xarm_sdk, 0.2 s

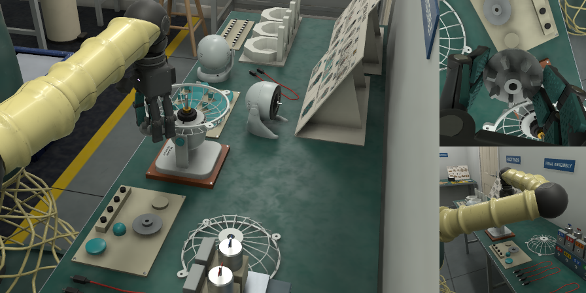R 571 -95 218, 0 0 -100, -65 76 0, 65. Base. Camera 858 -1042 844, -13 81 -57, 99 15 -1
arm.set_servo_cartesian([571.3, -94.9, 218.3, -179.9, -0.1, -139.1])
arm.set_gripper_position(490)
base.move(0.0, 0.0, 0.0)

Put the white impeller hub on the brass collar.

arm.set_servo_cartesian([573.3, -81.7, 224.2, -179.9, -0.1, -147.2])
arm.set_gripper_position(418)
